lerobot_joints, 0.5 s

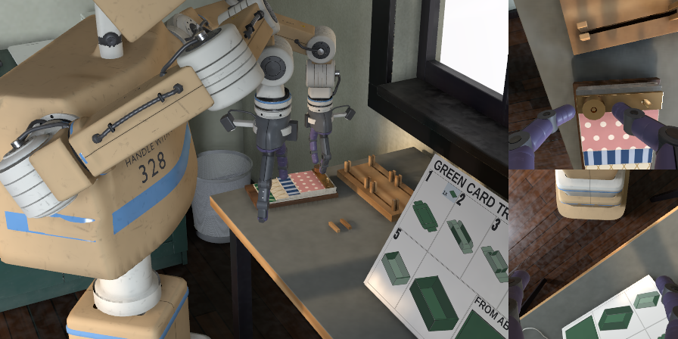R joints 122 -12 -88 90 -84 30 105, 283 22 313, 0 0 -100, 0 100 0, 126, tips 0 -74 146, 0 74 147. L joints 39 85 -59 76 -68 1 -160, 246 634 57, 0 0 -100, 50 -87 0, 37, tips 0 27 146, 0 -27 147. Torso joints 515. Base. Camera 587 -1194 1015, -24 85 -46, 97 26 -2
{"right_j1.pos": 122.3, "right_j2.pos": -12.5, "right_j3.pos": -88.5, "right_j4.pos": 90.0, "right_j5.pos": -84.0, "right_j6.pos": 30.5, "right_j7.pos": 104.6, "right_grip.pos": 100, "right_thumb_x.pos": 0.0, "right_thumb_y.pos": -74.4, "right_thumb_z.pos": 146.1, "right_index_x.pos": 0.0, "right_index_y.pos": 73.6, "right_index_z.pos": 146.7, "left_j1.pos": 39.2, "left_j2.pos": 84.7, "left_j3.pos": -59.3, "left_j4.pos": 75.7, "left_j5.pos": -68.4, "left_j6.pos": 0.9, "left_j7.pos": -160.3, "left_grip.pos": 30, "left_thumb_x.pos": 0.0, "left_thumb_y.pos": 27.4, "left_thumb_z.pos": 146.2, "left_index_x.pos": 0.0, "left_index_y.pos": -26.6, "left_index_z.pos": 146.7, "t1.pos": 515.3, "forward.pos": 0.0, "left.pos": 0.0, "turn_left.pos": 0.0}

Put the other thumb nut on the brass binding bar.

{"right_j1.pos": 122.3, "right_j2.pos": -12.4, "right_j3.pos": -88.5, "right_j4.pos": 90.0, "right_j5.pos": -84.0, "right_j6.pos": 30.4, "right_j7.pos": 104.5, "right_grip.pos": 100, "right_thumb_x.pos": 0.0, "right_thumb_y.pos": -74.4, "right_thumb_z.pos": 146.1, "right_index_x.pos": 0.0, "right_index_y.pos": 73.6, "right_index_z.pos": 146.8, "left_j1.pos": 43.6, "left_j2.pos": 84.9, "left_j3.pos": -52.9, "left_j4.pos": 97.7, "left_j5.pos": -80.3, "left_j6.pos": -5.4, "left_j7.pos": -105.7, "left_grip.pos": 30, "left_thumb_x.pos": 0.0, "left_thumb_y.pos": 26.6, "left_thumb_z.pos": 146.1, "left_index_x.pos": 0.0, "left_index_y.pos": -26.3, "left_index_z.pos": 146.4, "t1.pos": 515.4, "forward.pos": 0.1, "left.pos": 0.0, "turn_left.pos": 0.0}
